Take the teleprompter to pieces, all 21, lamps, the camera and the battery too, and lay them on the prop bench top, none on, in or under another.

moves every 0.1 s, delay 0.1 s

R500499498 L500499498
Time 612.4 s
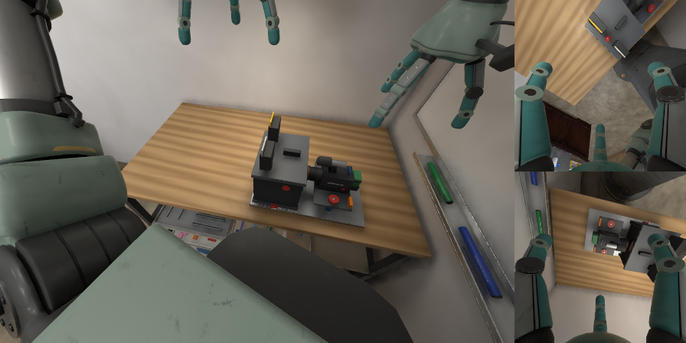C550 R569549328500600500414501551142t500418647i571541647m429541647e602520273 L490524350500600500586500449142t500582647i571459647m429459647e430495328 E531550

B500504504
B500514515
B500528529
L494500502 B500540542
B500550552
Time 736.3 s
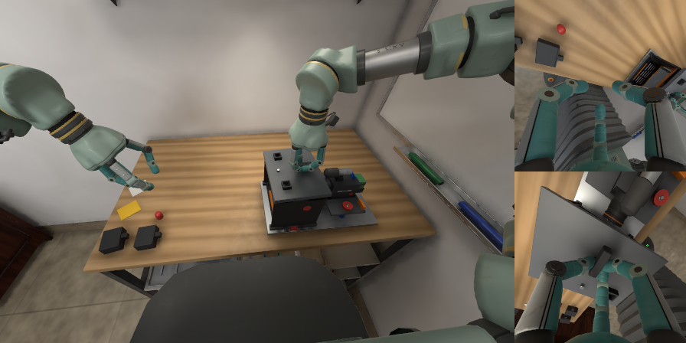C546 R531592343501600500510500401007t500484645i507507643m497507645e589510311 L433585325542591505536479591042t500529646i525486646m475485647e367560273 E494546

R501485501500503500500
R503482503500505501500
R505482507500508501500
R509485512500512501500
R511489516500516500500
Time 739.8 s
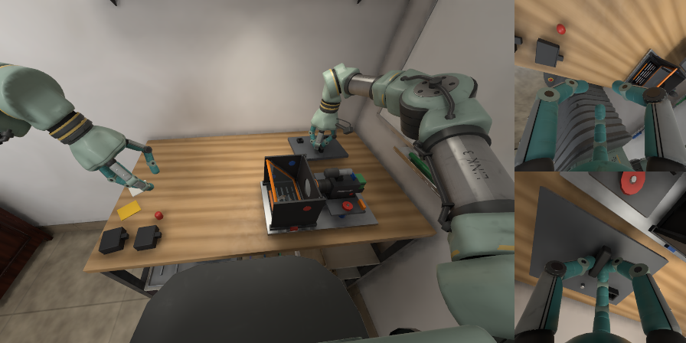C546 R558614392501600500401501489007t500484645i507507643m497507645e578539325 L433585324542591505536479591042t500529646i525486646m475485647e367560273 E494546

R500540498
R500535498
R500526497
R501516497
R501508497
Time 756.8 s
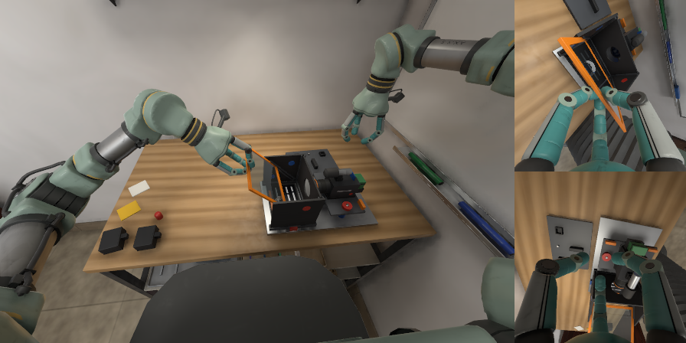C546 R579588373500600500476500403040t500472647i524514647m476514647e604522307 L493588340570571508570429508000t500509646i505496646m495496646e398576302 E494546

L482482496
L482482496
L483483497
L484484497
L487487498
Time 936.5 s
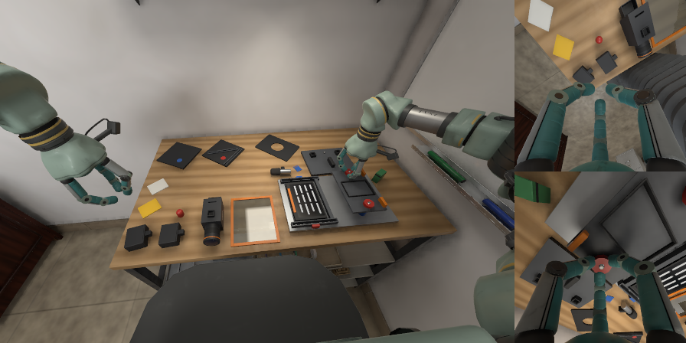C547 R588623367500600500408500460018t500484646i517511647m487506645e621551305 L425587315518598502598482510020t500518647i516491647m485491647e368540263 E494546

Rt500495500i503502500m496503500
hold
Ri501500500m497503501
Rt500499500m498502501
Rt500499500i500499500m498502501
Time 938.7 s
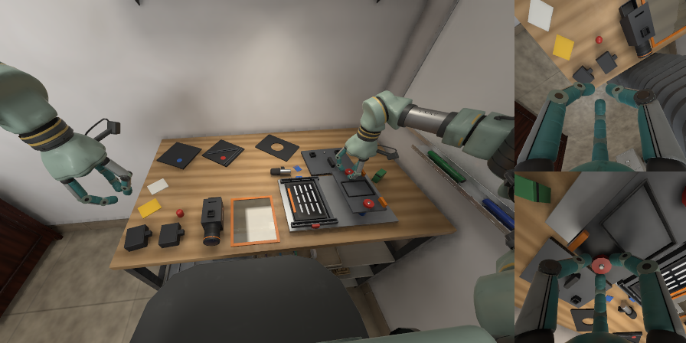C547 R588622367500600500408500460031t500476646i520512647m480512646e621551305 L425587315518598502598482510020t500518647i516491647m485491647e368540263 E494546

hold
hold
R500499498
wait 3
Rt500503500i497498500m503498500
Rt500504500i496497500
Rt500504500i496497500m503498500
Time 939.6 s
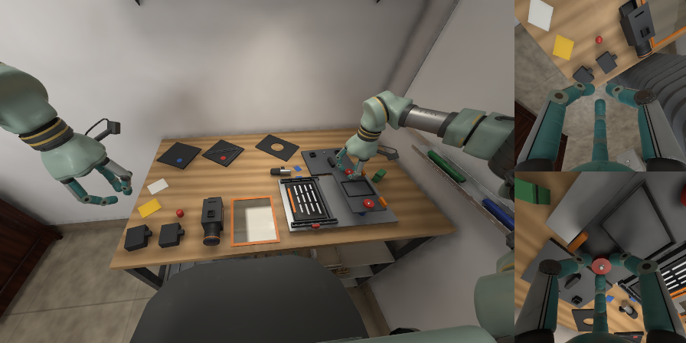C547 R588622366500600500408500461030t500477646i520512647m480512646e621551305 L425587315518598502598482510020t500518647i516491647m485491647e368540263 E494546

Rt500504500i500500499m503498500
Rt500499500m503498500
Rt500501500i498499499m501500500
Rt500509496i486492494m510494494
Rt500516493i478487489m519489489
Rt500516492i478487488m519489488
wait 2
Rt500516492i478487487m519490488
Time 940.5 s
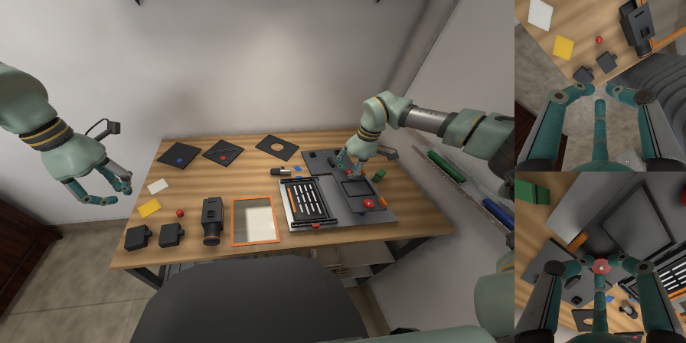C547 R588623366500600500408500461020t500482646i517510646m485508645e621551305 L425587315518598502598482510020t500518647i516491647m485491647e368540263 E494546

Rm520489488
hold
Rt500517491i477486486m521489487
Ri476486485
Rt500518491i476485485
Ri475485484m522488486
Rt500519490
Ri474484483m523487485
hold
Rt500520489i473484482m524487484
hold
Ri472483481m525487483
Rt500521489m525486483
Rt500521488m526486482
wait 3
R500497499501498500500
R500497499501493500500
R500497499501489500500
R500498499500486500500
R500498499500485500500
R500497499500485500500
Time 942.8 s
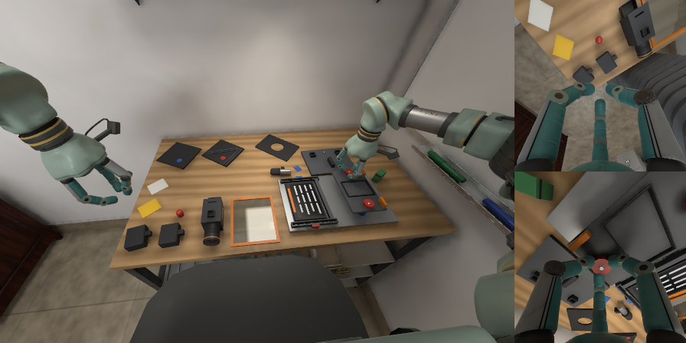C547 R588623366500600500412500453020t500483645i516511646m484507645e621551305 L425587315518598502598482510020t500518647i516491647m485491647e368540263 E494546

R500497499500485500500
R500497499500485500500i475479481m528490482
R500497500501485500500
R499497499501484500500
R500497499501484500500m529491482
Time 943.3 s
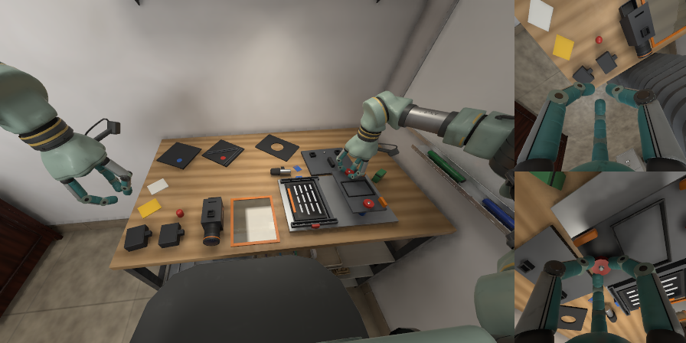C547 R588623366500600500423500436020t500483645i514513646m483505645e621550305 L425587315518598502598482510020t500518647i516491647m485491647e368540263 E494546

R500497499500484500500i476478481
R500497499500485500500
R500497499500485500500
R500497499500485500500i476478481m529491481
R500497499500484500500
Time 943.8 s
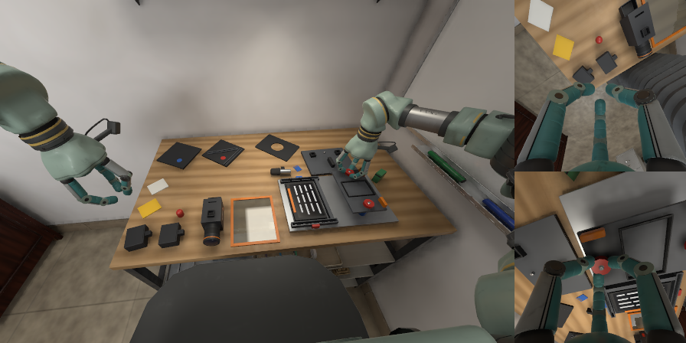C547 R588623366500600500437500422020t500483645i515511646m484506645e621550305 L425587315518598502598482510020t500518647i516491647m485491647e368540263 E494546

R500498499501485500500
R501498499501485500500
R500497498501485500500
R500497498500485500500
R500498498500485500500
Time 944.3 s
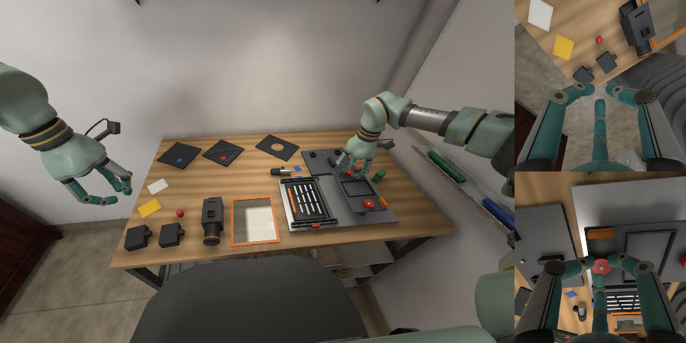C547 R588623366500600501455501411020t500483645i517510646m485508645e621549305 L425587315518598502598482510020t500518647i516491647m485491647e368540263 E494546

R501498498500485500500
R500497498500484500500
R500497498500484500500
R500498498500487500500i473481480m527489482
hold
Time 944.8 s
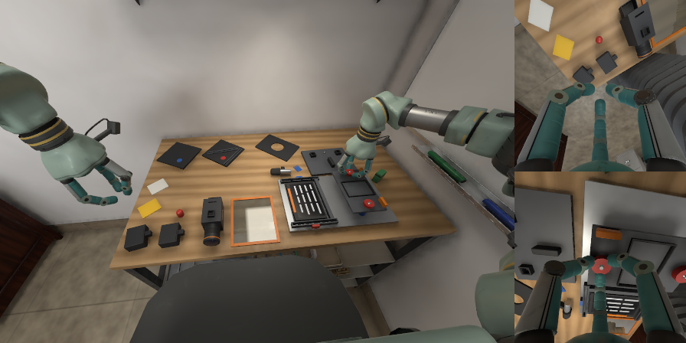C547 R588623366500600500474500403020t500483645i517509646m485508645e621549305 L425587315518598502598482510020t500518647i516491647m485491647e368540263 E494546

hold
hold
hold
R500497498500497500500
R500497498500484500500
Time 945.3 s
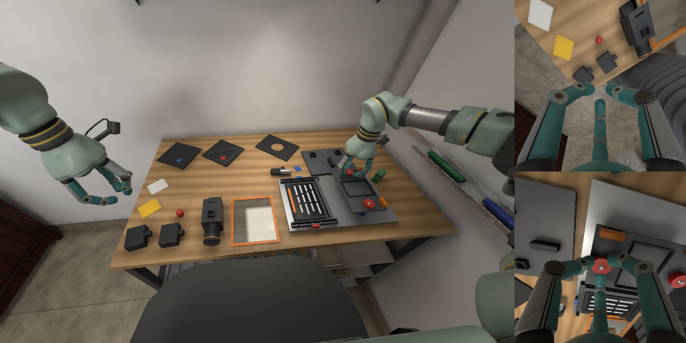C547 R588623366500600500481500402020t500482645i517510646m485508645e621549305 L425587315518598502598482510020t500518647i516491647m485491647e368540263 E494546

R500497498500469500500
R500497497500457500500
R500497497500451500500
R500497497500449500500i472482480m526488482
R500497497500448501500
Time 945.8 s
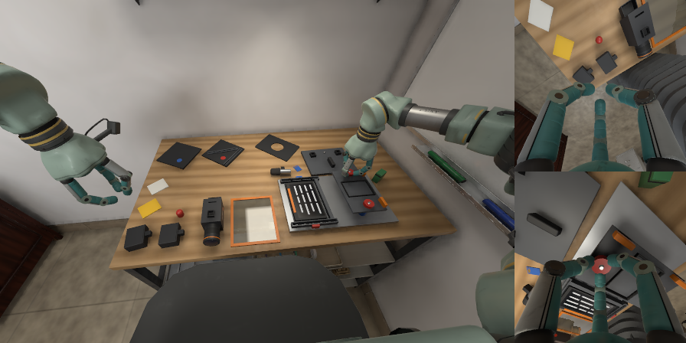C547 R588623365500600500525500403020t500482645i517510646m485508645e621548305 L425587315518598502598482510020t500518647i516491647m485491647e368540263 E494546

R500497497500448501500
R501497497500448501500
R501497497500448500500
R501497498501448500500
R501497498500448500500
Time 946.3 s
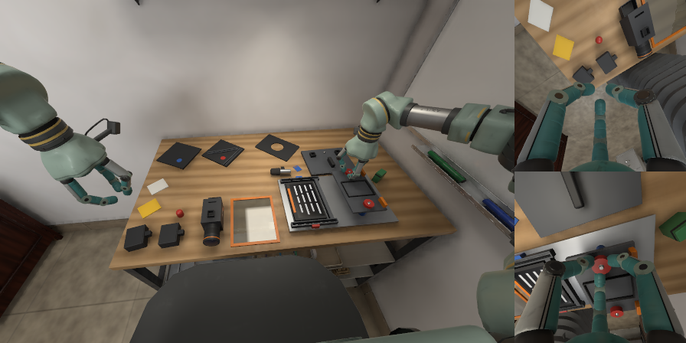C547 R589623365500600500581500442020t500482645i517510646m485508645e621546304 L425587315518598502598482510020t500518647i516491647m485491647e368540262 E494546

R501497498500448500500
R501497499500448500500
R501497499500448500500
R501497499500448500500
R502497499500448500500
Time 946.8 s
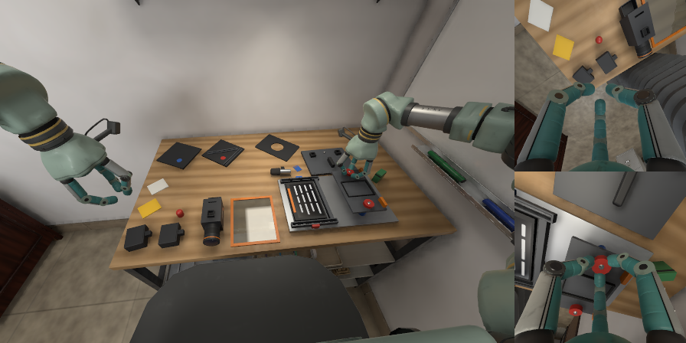C547 R589623365500600500600500507020t500482645i517510646m485508645e621545304 L425587315518598502598482510020t500518647i516491647m485491647e368540263 E494546

R502497499500448500500
R501497499500448500500
R501497499500448500500
R501497500500448500500
R501497500500451500500
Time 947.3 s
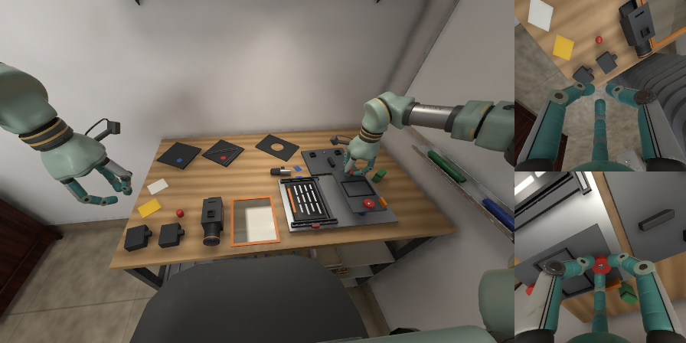C547 R590622366500600500572500570020t500482645i517510646m485508645e621544304 L425587315518598502598482510020t500518647i516491647m485491647e368540263 E494546

R501497500500463500500
hold
R500497499
hold
Ri471483480m526488483
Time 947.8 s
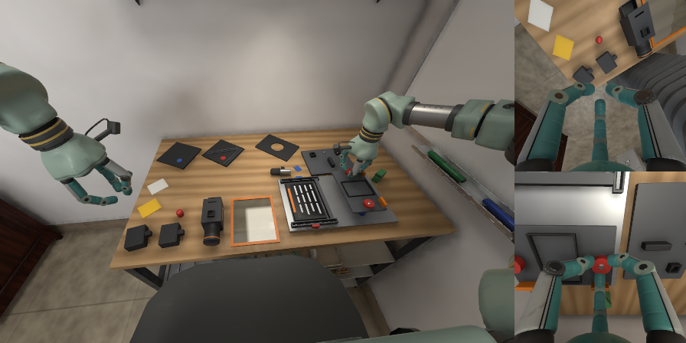C547 R590622366499600500540501592020t500482645i517510646m485508645e620543305 L425587315518598502598482510020t500518647i516491647m485491647e368540263 E494546

hold
R500498499
hold
hold
hold
R500497499
R500496499
hold
R500495500
hold
R500498499
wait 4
R500498499
hold
hold
hold
Rm525486482
hold
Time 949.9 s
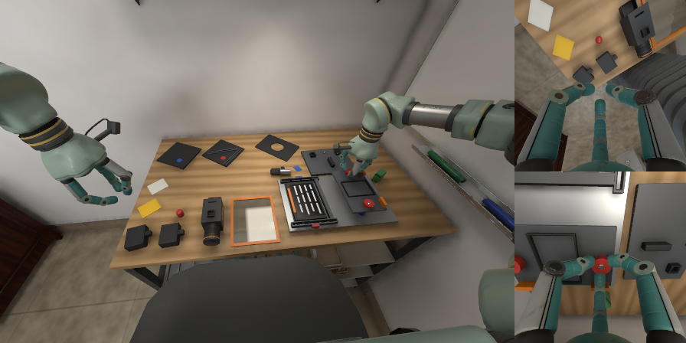C547 R590622366499600500540500592020t500482645i517510646m485508645e620543305 L425587315518598502598482510020t500518647i516491647m485491647e368540263 E494546

hold
R500499499
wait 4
Rt500515493i479487488m519491489
Rt500505498i493496497m506497497
Rt500499500i501500500m499500500
Rt500498500i502501500m498501500
Rt500498500
hold
hold
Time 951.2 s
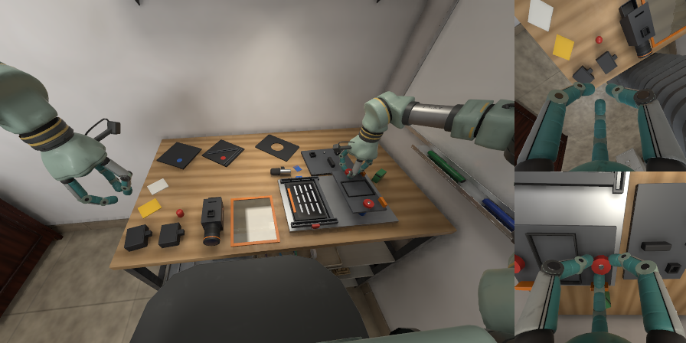C547 R590623366500600500540500592026t500479646i519512647m482508645e620543305 L425587315518598502598482510020t500518647i516491647m485491647e368540263 E494546

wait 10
R500498499
hold
hold
hold
R499498499500507500500
R499498499500519500500
R499498499500531500500
R499499499500539500500
R499499500500542500500t500501499
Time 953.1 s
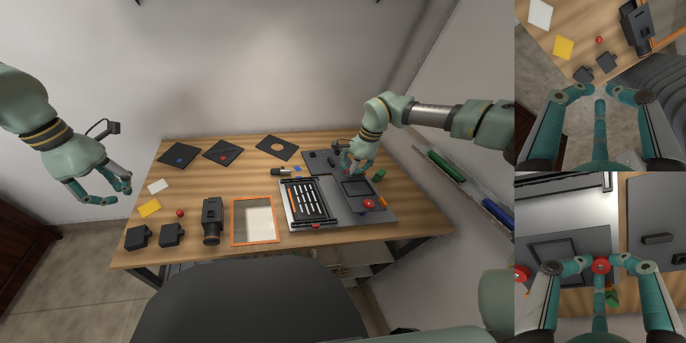C547 R589622366499600500557501582027t500478646i519512647m482508645e620543305 L425587315518598502598482510020t500518647i516491647m485491647e368540263 E494546

R499499500501543500500
R499499500501543500500
R500499499500543500500
R500499499500543500500
R500499499500544500500
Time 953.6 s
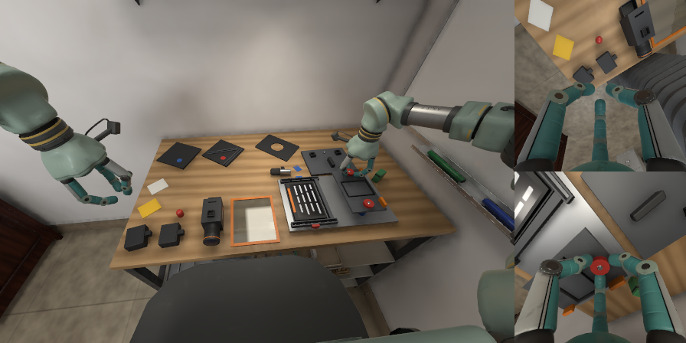C547 R589622366499600500593500538027t500479646i519512647m482510646e620545305 L425587315518598502598482510020t500518647i516491647m485491647e368540263 E494546

R499498499500544500500t500502499m500497499
R499499499500543500500
R499499499500543500500
R500499500500543500500m501497499
R501498500500544500500
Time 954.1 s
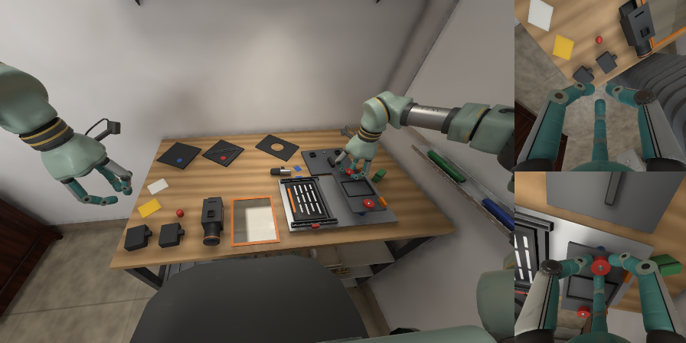C547 R589622366500600500598500481027t500479645i519512647m481508645e621546305 L425587315518598502598482510020t500518647i516491647m485491647e368540263 E494546

R501498500501544500500t500501500
R501498499501543500500m502499499
R500499499500543500500
R500499499500543500500m503497499
R500499499500544500500t500502500
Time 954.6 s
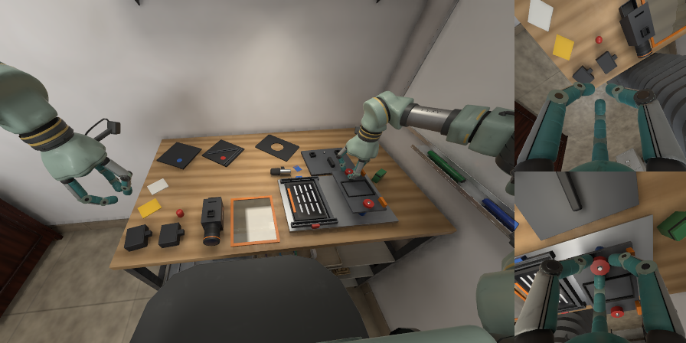C547 R589622366500600501571501430027t500479645i519512647m481510645e621548305 L425587315518598502598482510020t500518647i516491647m485491647e368540263 E494546

R500499499500544500500
R500499499500543500500
R500499499500543500500
R500499499500543500500m502496499
R500499499500544500500
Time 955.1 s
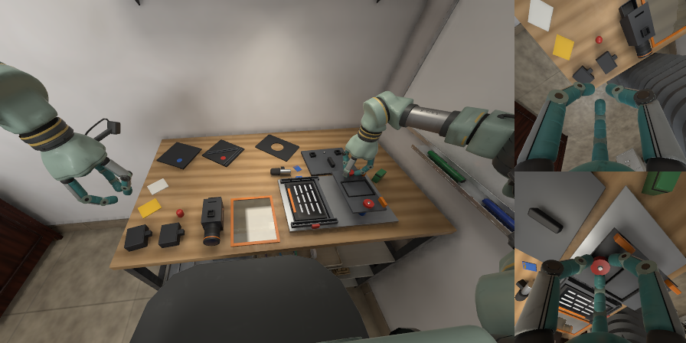C547 R589622366500600500521500402027t500479646i519512647m482510645e621549305 L425587315518598502598482510020t500518647i516491647m485491647e368540263 E494546

R500499499500544500500t500501499m503495498
R500499499500544500500
R500499499500536500500
R501499499500524500500m502495498
hold
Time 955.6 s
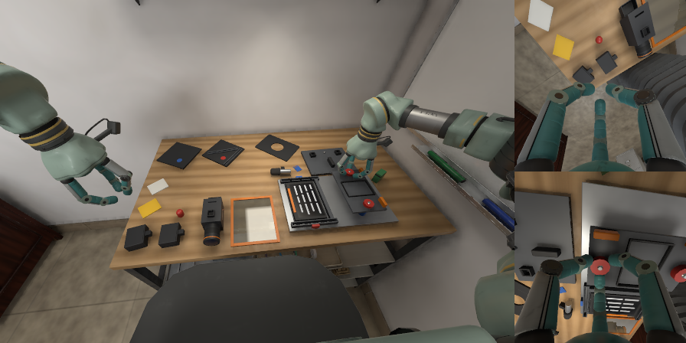C547 R589622366500600500466500406027t500479645i519512647m482509645e622551304 L425587315518598502598482510020t500518647i516491647m485491647e368540263 E494546

hold
hold
hold
Rm503495498
hold
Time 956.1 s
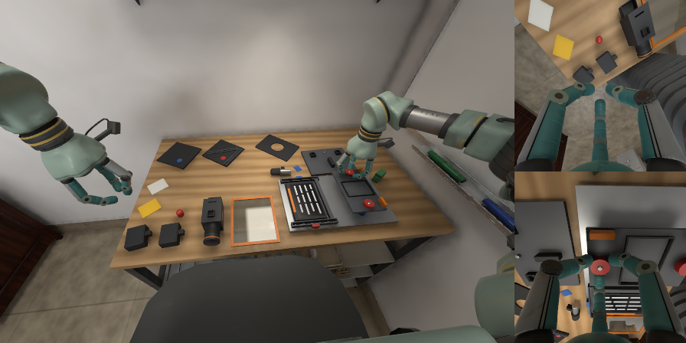C547 R589622366500600500460500408027t500479645i519512647m482509645e622552304 L425587315518598502598482510020t500518647i516491647m485491647e368540263 E494546

hold
Rt500498501i496497500m499502501
R500498499m498503501
Ri500499500m499502501
Rt500503499i496497497m504498499
Rt500507497i491494495m510495496
Rt500510496i487492493m513493494
Rt500505498i491495496m508496496
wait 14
R500498499
hold
Rt500506498i490494495m509495496
Rt500505498i492494496m507496497
hold
hold
R500498499500492500500i492495496
R500498499500477500500
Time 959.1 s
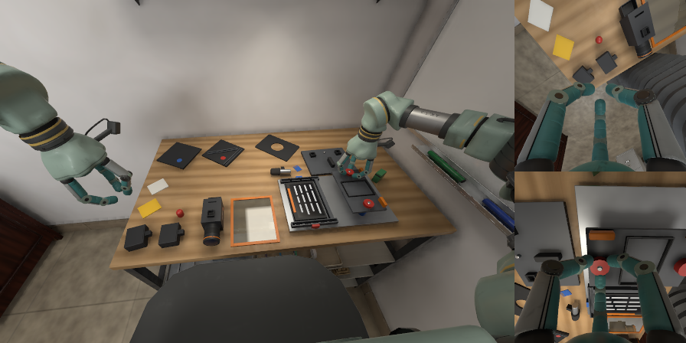C547 R589622366500600500460500408024t500480645i517510646m482510646e622552304 L425587315518598502598482510020t500518647i516491647m485491647e368540263 E494546

R500498499500462500500
R500498499501453500500
R500498499501449500500
R500498499501448500500
R500498499500448500500
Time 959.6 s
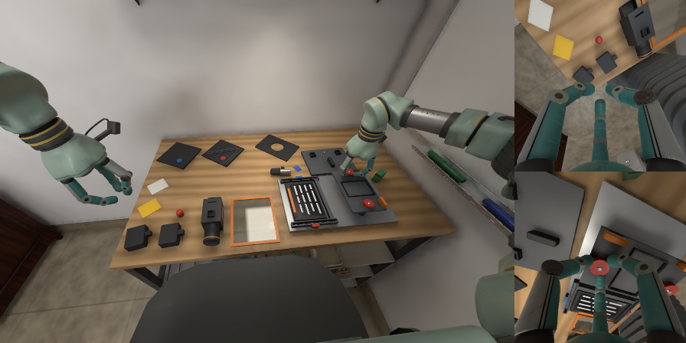C547 R589622366500600501504501400024t500480645i517511646m482510646e622550304 L425587315518598502598482510020t500518647i516491647m485491647e368540263 E494546

R499498499500448500500
R499498499500448500500
R499498499500448500500
R500498499500448500500
R500498499500448500500
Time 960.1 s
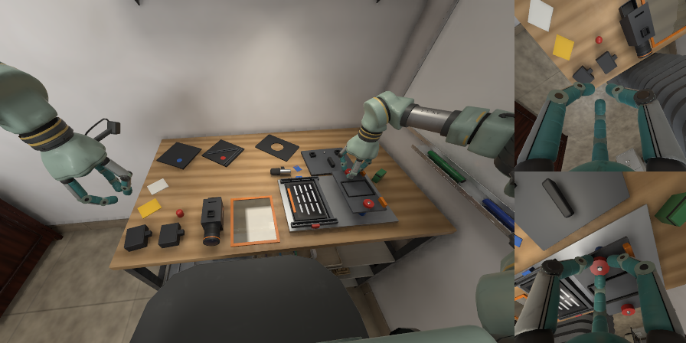C547 R589622366500600501567501426024t500480645i517511646m482510646e621549304 L425587315518598502598482510020t500518647i516491647m485491647e368540263 E494546

R500498499500448500500
R500498499501448500500
R500498499501448500500
R500498499500456500500
R500498499500471500500
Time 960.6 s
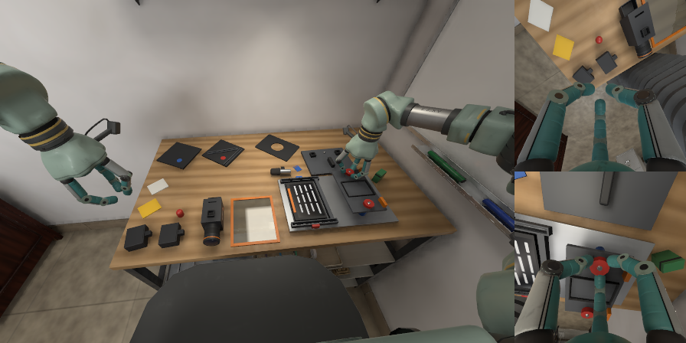C547 R589622366499600501599501486024t500480645i517511646m482510646e621547304 L425587315518598502598482510020t500518647i516491647m485491647e368540263 E494546

hold
Ri493494496m509497496
hold
hold
hold
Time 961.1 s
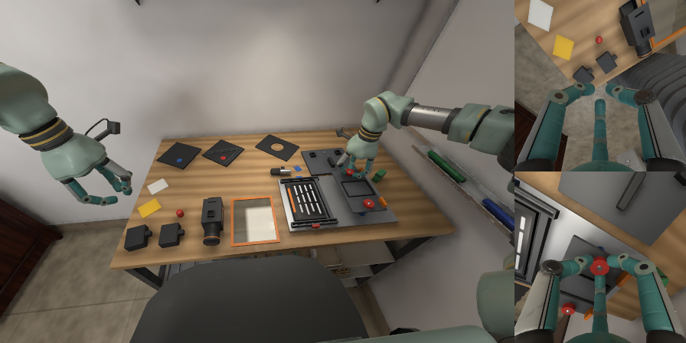C547 R589622366499600500599501511024t500480646i517510646m482510645e621547305 L425587315518598502598482510020t500518647i516491647m485491647e368540263 E494546

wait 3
R499497499
hold
R499496499
Rt500506497i491494495m509496496
R500496498t500507497i490493495m510495495
R500498499t500509497i488492494m512494495
hold
hold
Rt500508496i489493494
hold
hold
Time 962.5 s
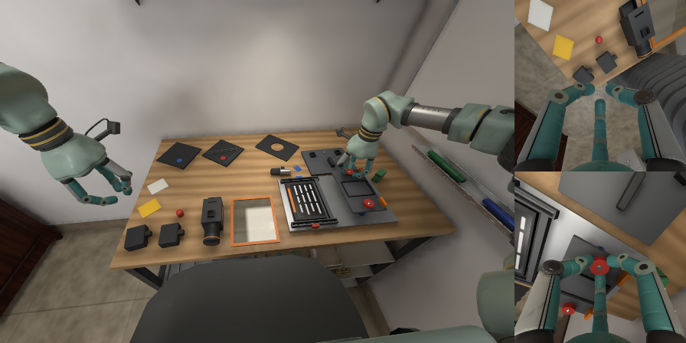C547 R589622366499600500599501511024t500480645i517510646m483510646e621547305 L425587315518598502598482510020t500518647i516491647m485491647e368540263 E494546

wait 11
Rt500506498i491495496m508495496
Rt500502499i497498499m502499499
Rt500499500i501500500m499501500
Ri501500500
hold
hold
hold
hold
hold
Ri499500499
Rm501499499
hold
Ri499499499m502499499
hold
Rt500501499
Rm502499500
R499499499t500497499i503501500m499501500
Rt500496500m498502500
Ri503501500m498502500
Rt500500501m498501500
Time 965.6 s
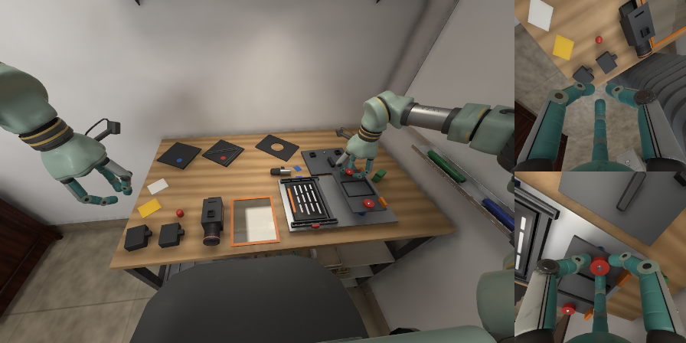C547 R589622367499600500599501511032t500475645i520512646m480512646e621547305 L425587315518598502598482510020t500518647i516491647m485491647e368540263 E494546

R500499499500505500500t500500501i502501501m498501501
R500499499500523500500t500499501i502501501m498501501
R500499499500544500500i502501501
R501499499500560500500t500498500
R501500499500567500500t500499500m499500500
